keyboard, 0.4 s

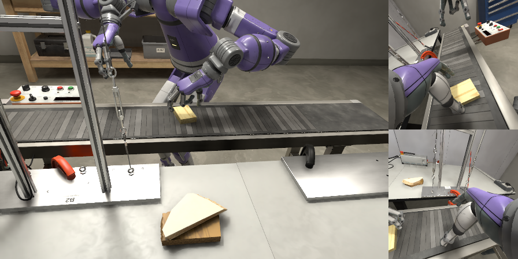R -222 309 773, 33 92 -19, -40 -5 -92, 96, tips 15 -10 124, 24 103 125, 7 103 126, -10 40 66. L -6 418 753, -9 98 18, 92 2 38, 85, tips 15 3 124, 24 -96 126, 6 -96 125, -10 -40 66. Camera 472, 3 57 82, 100 -6 0

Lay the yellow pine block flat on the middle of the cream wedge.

L> a1 f4 w6
